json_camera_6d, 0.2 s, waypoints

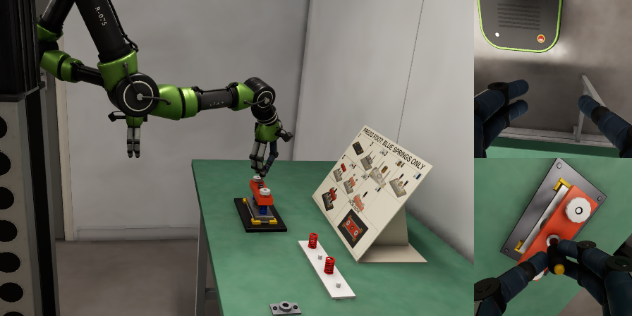R 79 32 1283, -10 96 25, -64 13 -75, 8, tips 0 -12 145, 12 13 147, -12 13 146. L -349 -26 1472, -6 96 26, -14 -26 95, 50, tips 0 34 145, 12 -33 147, -12 -33 147. Base. Camera 1366, 7 -95 -30
{"right": {"position": [0.079, 0.032, 1.283], "rotation": [0.757, 0.241, -0.607, -0.645, 0.128, -0.754], "gripper": 0.008, "thumb": [0.000, -0.012, 0.145], "index": [0.012, 0.013, 0.147], "middle": [-0.012, 0.013, 0.146]}, "left": {"position": [-0.349, -0.026, 1.472], "rotation": [-0.988, -0.020, -0.151, -0.140, -0.263, 0.955], "gripper": 0.050, "thumb": [0.000, 0.034, 0.145], "index": [0.012, -0.033, 0.147], "middle": [-0.012, -0.033, 0.147]}, "base": [0.000, 0.000, 0.000]}

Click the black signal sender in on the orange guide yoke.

{"right": {"position": [0.077, 0.042, 1.287], "rotation": [0.758, 0.239, -0.607, -0.642, 0.103, -0.760], "gripper": 0.000, "thumb": [0.000, 0.011, 0.133], "index": [0.012, -0.007, 0.137], "middle": [-0.012, -0.007, 0.137]}, "left": {"position": [-0.349, -0.026, 1.472], "rotation": [-0.988, -0.019, -0.150, -0.140, -0.263, 0.955], "gripper": 0.049, "thumb": [0.000, 0.034, 0.145], "index": [0.012, -0.033, 0.147], "middle": [-0.012, -0.032, 0.147]}, "base": [0.000, 0.000, 0.000]}
